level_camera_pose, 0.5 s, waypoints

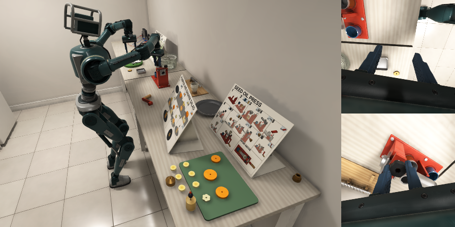R -134 587 1607, 0 100 0, -88 0 47, 28. L -349 495 1700, 0 100 0, -99 0 -15, 62. Base. Camera 785, -3 55 83, 100 5 0
R466647652500600500412500547028 L413624675500600500401500485062 B500500500

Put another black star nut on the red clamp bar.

R466650652500600500412500547022
